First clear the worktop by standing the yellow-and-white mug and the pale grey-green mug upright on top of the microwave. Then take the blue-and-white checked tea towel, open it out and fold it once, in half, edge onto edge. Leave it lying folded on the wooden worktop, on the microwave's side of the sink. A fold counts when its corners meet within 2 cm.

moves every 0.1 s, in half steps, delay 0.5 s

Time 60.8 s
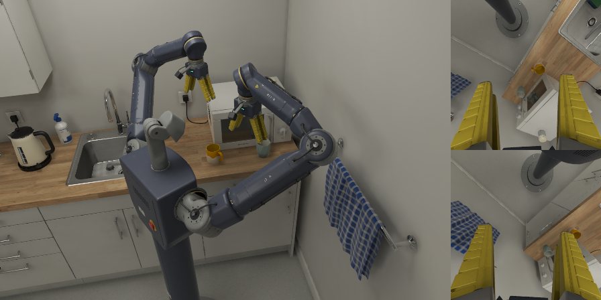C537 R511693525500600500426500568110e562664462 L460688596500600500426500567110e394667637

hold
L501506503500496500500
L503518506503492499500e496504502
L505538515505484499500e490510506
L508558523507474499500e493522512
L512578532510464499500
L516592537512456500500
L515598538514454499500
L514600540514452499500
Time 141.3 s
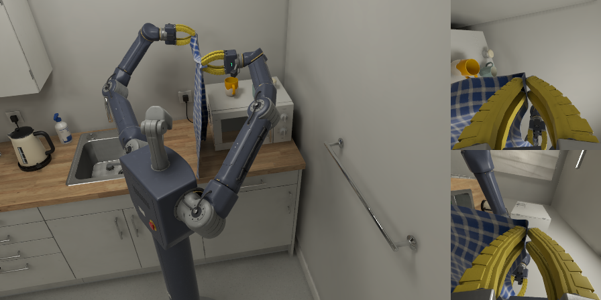C537 R466658613400499493501400496000e525675532 L450657704598514513514401500001e350701640

hold
hold
hold
hold
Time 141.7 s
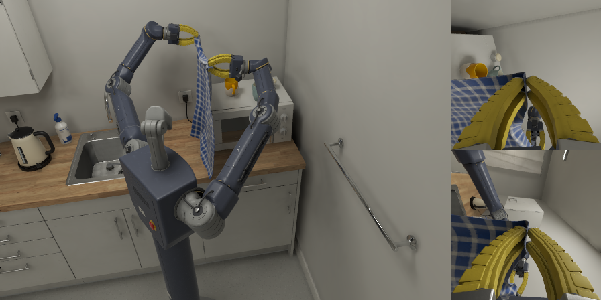C537 R471661618401488496512401499001e527684536 L452661709597520515520402503001e354698641

hold
hold
hold
hold
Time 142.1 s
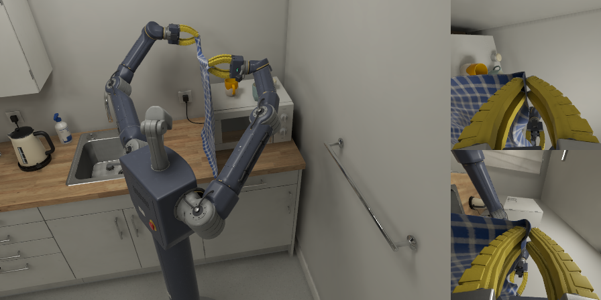C537 R471662618401487496513401499000e528685536 L452661709597520516520402503001e354698642

hold
hold
hold
hold
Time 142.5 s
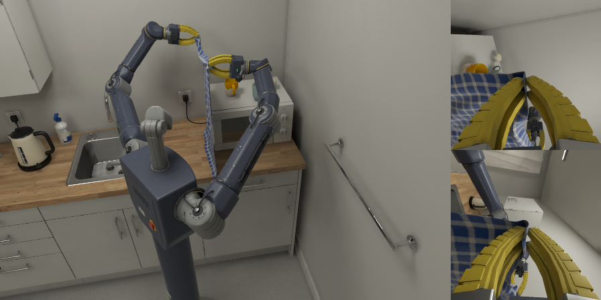C537 R471662618401487496513401499001e528685536 L452661709597520516520402503001e354698642

hold
hold
R500494500 L500494502
R500486498 L500488504
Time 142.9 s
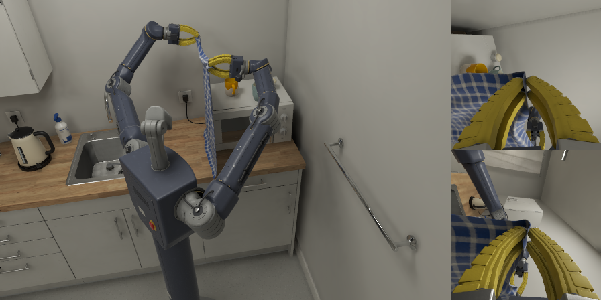C537 R471662618401487496513401499000e528685536 L452661709597520516520402503001e354698642

R500476496 L499476508
R501470494 L499468512
R501466494 L499464512
R501466494 L499466512e524466498
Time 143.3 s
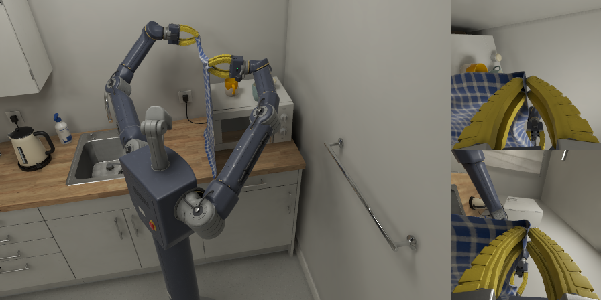C537 R471662618401487496513401499000e528685536 L452661709597520516520402503001e354698642

R499472494 L499472510
R500482496 L499482506
R502490498
R502496500 L498498504
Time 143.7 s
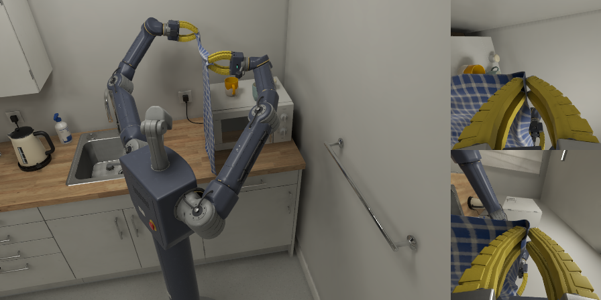C537 R471656617401487496513401499000e526683535 L452655711597520515520402503001e357695642

hold
hold
hold
hold
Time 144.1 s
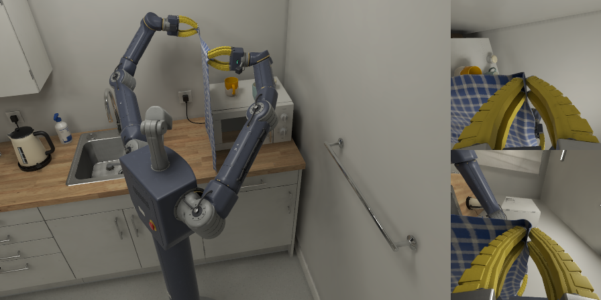C537 R471651616401487496513401499000e525680535 L452650712597520515520402503001e362689642

hold
hold
hold
hold
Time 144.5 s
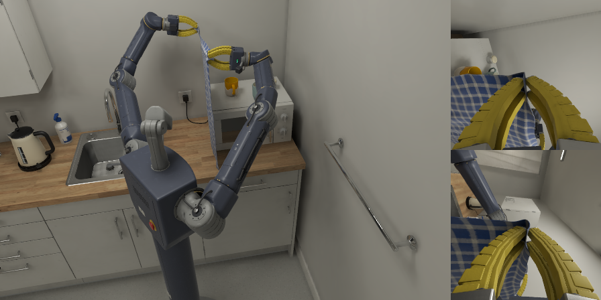C537 R471651616401487496513401499001e524680535 L452650712597520515520402503001e362689642

hold
hold
hold
hold
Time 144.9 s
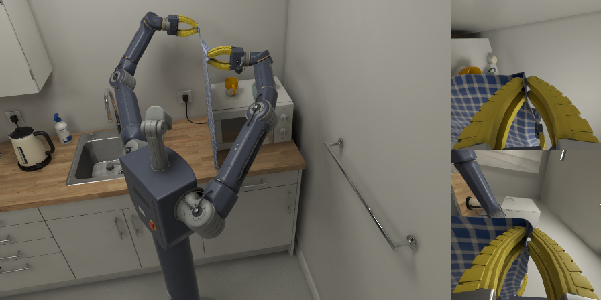C537 R471651616401487496513401499001e524680535 L452650712597520515520402503001e362689642

hold
hold
hold
hold
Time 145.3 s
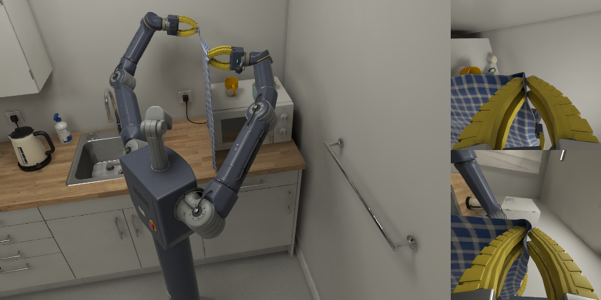C537 R471651616401487496513401499001e524680535 L452650712597520515520402503001e362689642

R498500498500500500500
hold
hold
hold
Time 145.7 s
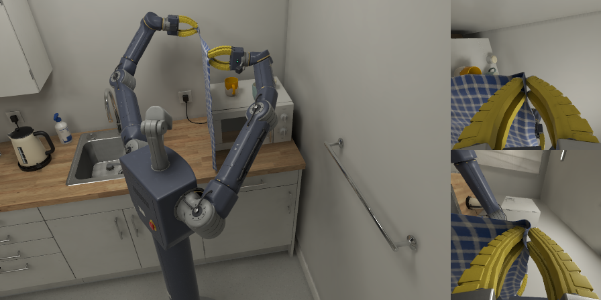C537 R471651616401487496513401499000e524680535 L452650712597520515520402503001e362689642

hold
hold
hold
hold
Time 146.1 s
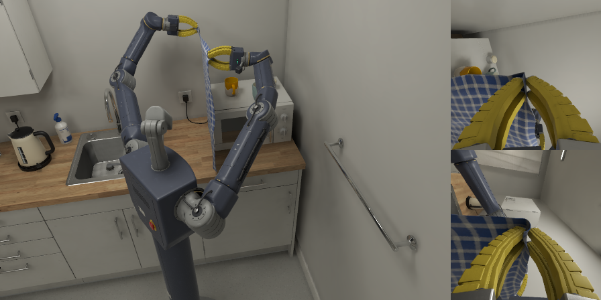C537 R471651616401487496513401499001e525680535 L452650712597520515520402503001e362689642

hold
hold
hold
hold
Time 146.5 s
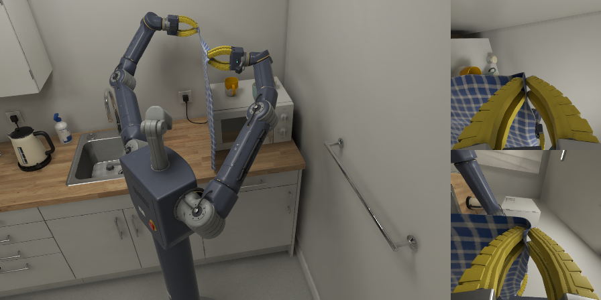C537 R471651616401487496513401499001e525680535 L452650712597520515520402503001e362689641

hold
hold
hold
hold
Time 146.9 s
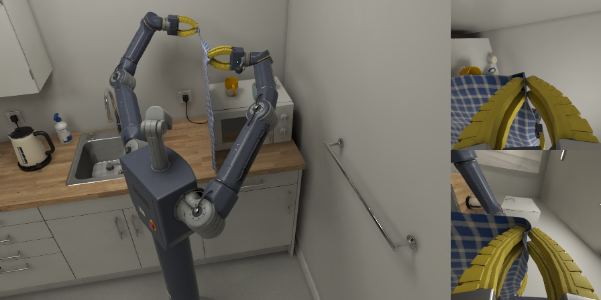C537 R471651616401487496513401499000e525680535 L452650712597520515520402503001e362689642

hold
hold
hold
hold
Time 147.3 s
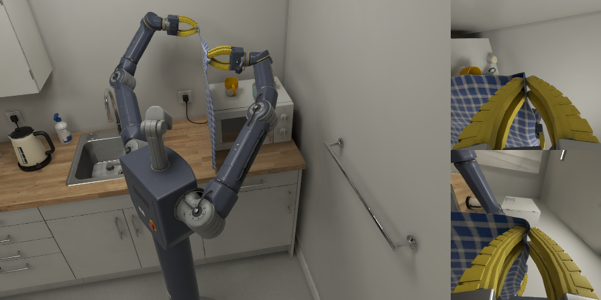C537 R471651616401487496513401499000e525680535 L452650712597520515520402503001e362689642

hold
hold
hold
hold
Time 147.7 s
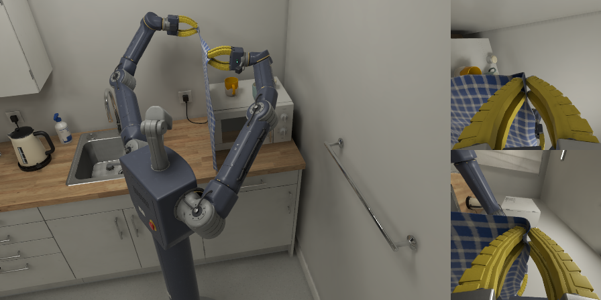C537 R471651616401487496513401499000e525680535 L452650712597520515520402503001e362689642

hold
hold
hold
hold
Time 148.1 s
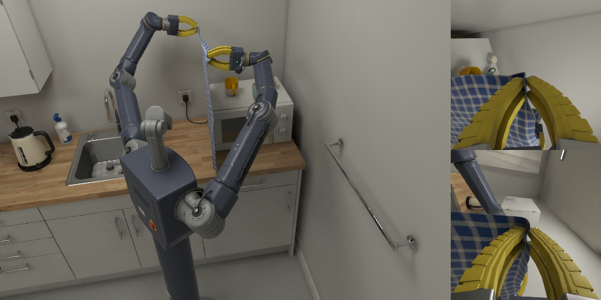C537 R471651616401487496513401499000e525680535 L452650712597520515520402503001e362689642

hold
hold
hold
hold
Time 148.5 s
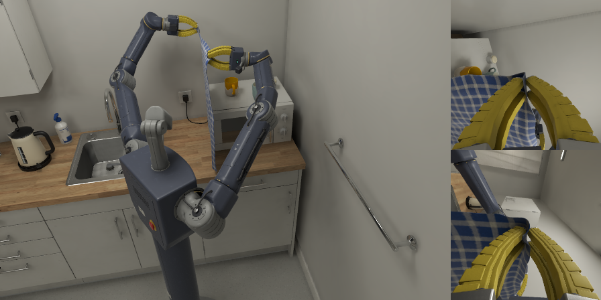C537 R471651616401487496513401499000e525680535 L452650712597520515520402503001e362689642

hold
hold
hold
hold
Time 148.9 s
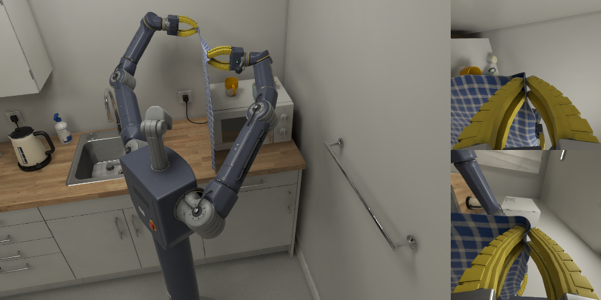C537 R471651616401487496513401499001e525680535 L452650712597520515520402503001e362689642

hold
hold
hold
hold
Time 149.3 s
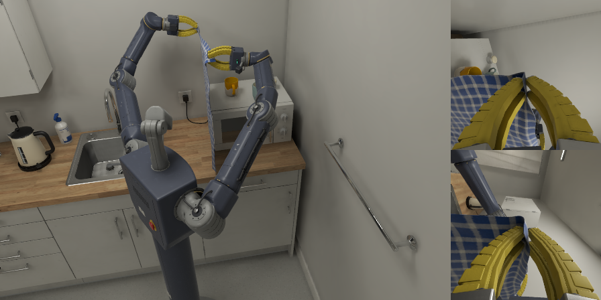C537 R471651616401487496513401499000e525680535 L452650712597520516520402503001e362689642

hold
hold
hold
hold
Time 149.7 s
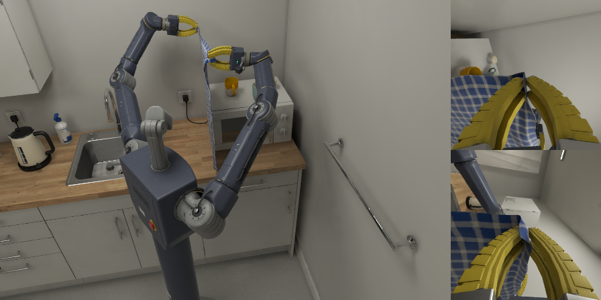C537 R471651616401487496513401499000e525680535 L452650712597520516520402503001e362689642

hold
hold
hold
hold
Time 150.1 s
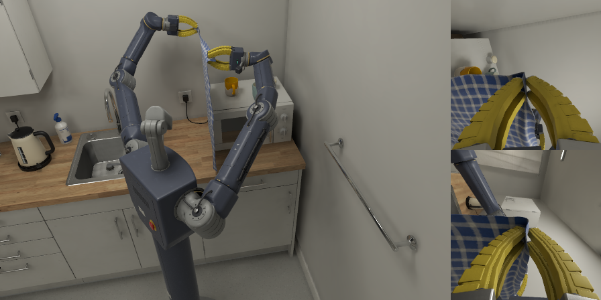C537 R471651616401487496513401499000e525680535 L452650712597520516520402503001e362689642

hold
L500500500
hold
hold
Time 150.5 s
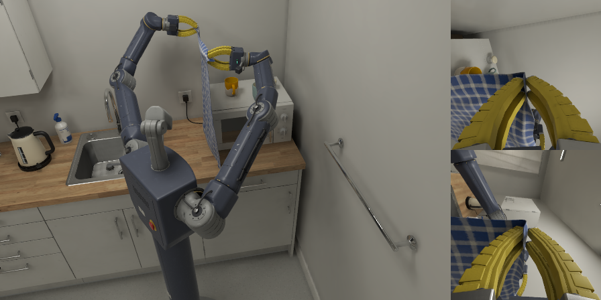C537 R471651616401487496513401499000e525680535 L452650713597520516520402503001e362689642

hold
hold
hold
hold
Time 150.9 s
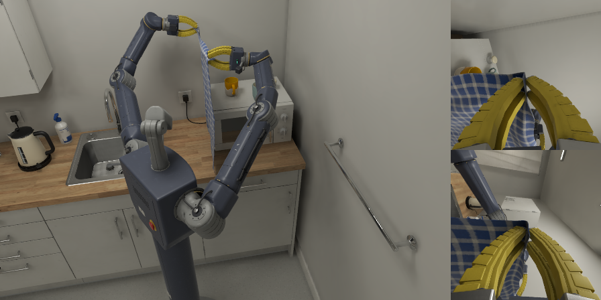C537 R471651616401487496513401499001e525680535 L452650713597520516520402503001e362689642

hold
hold
hold
hold
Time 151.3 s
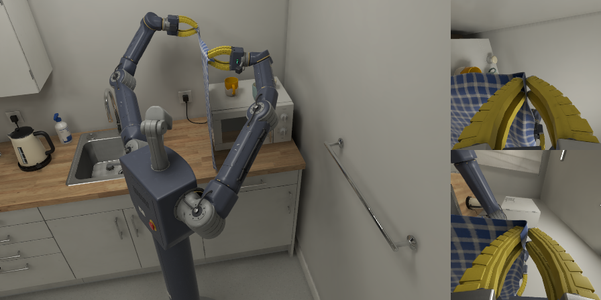C537 R471651616401487496513401499001e525680535 L452650713597520516520402503001e362689642

hold
hold
hold
hold
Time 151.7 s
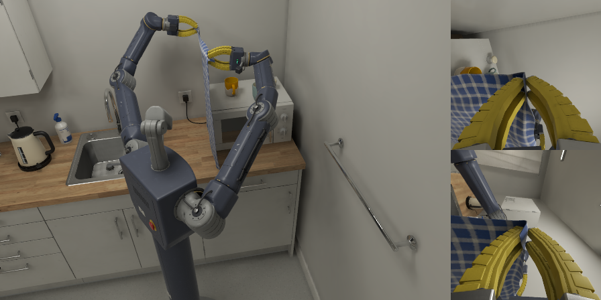C537 R471651616401487496513401499001e525680535 L452650713597520516520402503001e362689642

hold
hold
hold
hold
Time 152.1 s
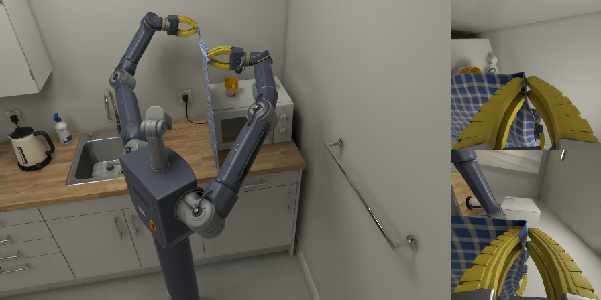C537 R471651616401487496513401499001e525680535 L452650713597520516520402503001e362689642

hold
hold
hold
hold
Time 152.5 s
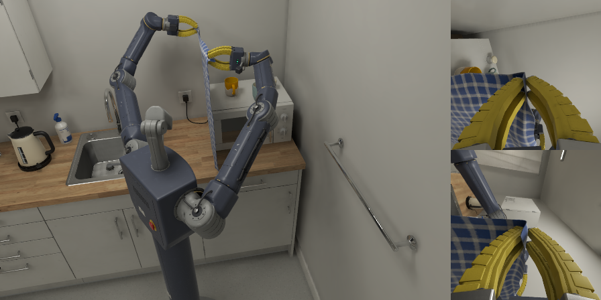C537 R471651616401487496513401499001e525680535 L452650713597520516520402503001e362689642

hold
hold
hold
hold
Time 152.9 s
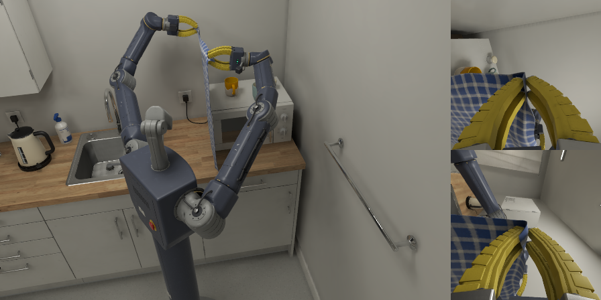C537 R471651616401487496513401499001e525680535 L452650713597520516520402503001e362689642

hold
hold
hold
hold
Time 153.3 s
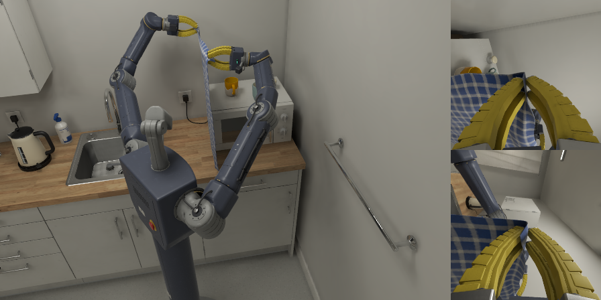C537 R471651616401487496513401499001e525680535 L452650713597520516520402503001e362689642

hold
R498506500500500502500 L498506500500500502500
R494514499503498506500 L494516501500500504500
R484530498505496510500 L486530499499502508500
R472544497505496512500e520522498 L476544496497502510500
R459556494503496510500 L461556494497502512500
R449564493501496506500 L449564491497502514500
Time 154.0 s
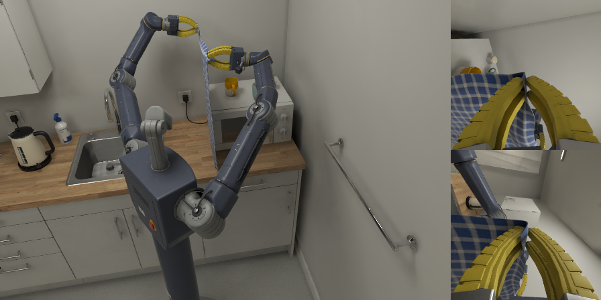C537 R471651616401487496513401499001e525680535 L452650713597520516520402503001e362689642

R441570492498496500500 L441568492497504514500
R435570491498496496500 L437570492497504514500
R432572487497496494500 L433570489498502516500
R433572489496496496500 L433568489496502517500
